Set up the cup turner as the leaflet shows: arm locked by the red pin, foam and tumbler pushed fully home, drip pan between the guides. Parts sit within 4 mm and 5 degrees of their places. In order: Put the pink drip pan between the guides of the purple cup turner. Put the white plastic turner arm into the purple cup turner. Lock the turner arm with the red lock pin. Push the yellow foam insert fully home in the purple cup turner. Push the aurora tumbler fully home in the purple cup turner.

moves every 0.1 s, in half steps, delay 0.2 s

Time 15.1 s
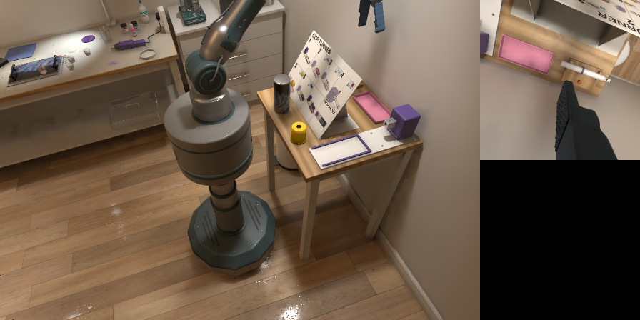C548 R607661560500600500466500594090e519585521

hold
hold
hold
hold
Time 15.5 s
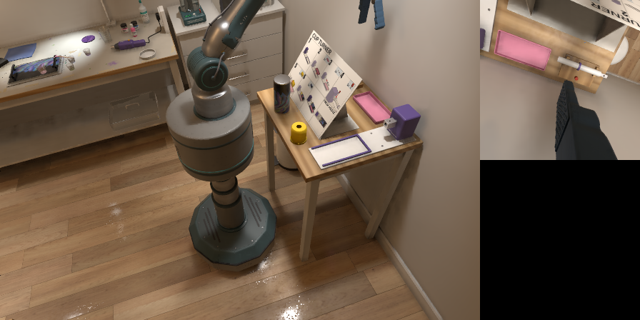C548 R608660563500600500466500594090e520584527

hold
hold
E500501
E500517
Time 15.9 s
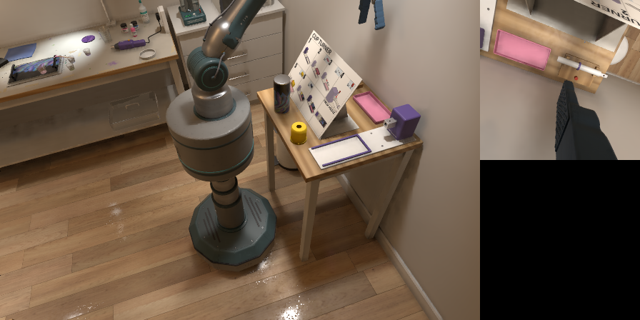C548 R608661563500600500466500594090e521585527

E500544
E500574
E500590
E500583
